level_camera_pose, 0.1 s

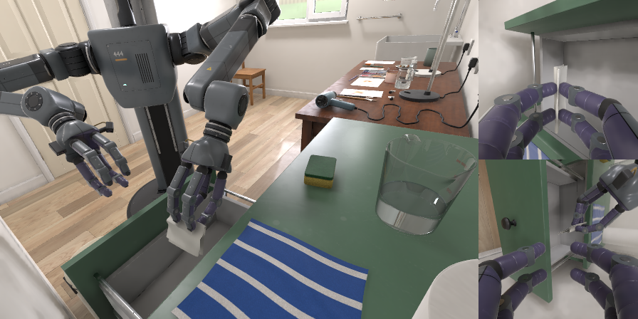R -319 309 456, 66 58 -47, 47 -81 -34, 36, tips 22 -27 176, 22 27 176, -22 27 176, -22 -27 176. L -136 360 370, -37 76 -53, 44 65 62, 0, tips 23 8 176, 22 -10 177, -22 -11 177, -22 8 177. Camera 1160, -4 52 86, 100 8 0
R420577364566558453547419466036t500500500i500500500m500500500r500500500 L466590343463576447544565562000t500500500i500500500m500500500r500500500

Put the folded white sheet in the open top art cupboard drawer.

R420582364566558453547419466036r500499500 L466595342463576447544565562000t500472483i500543473m500544472r500458473
